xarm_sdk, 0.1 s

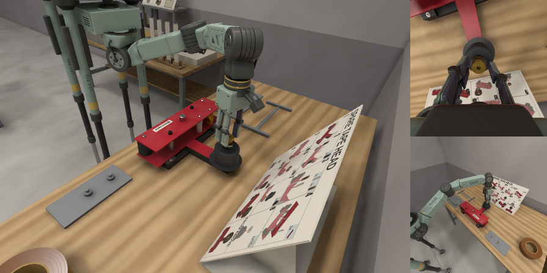R 857 -23 131, 0 -1 -100, 8 100 -1, 42. Base. Camera 1178 -444 522, -56 56 -61, 68 73 5
arm.set_servo_cartesian([856.9, -23.0, 130.9, -179.5, -0.1, 175.4])
arm.set_gripper_position(299)
base.move(0.0, 0.0, 0.0)

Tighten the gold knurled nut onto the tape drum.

arm.set_servo_cartesian([856.7, -23.0, 130.9, -179.5, -0.1, 175.3])
arm.set_gripper_position(16)
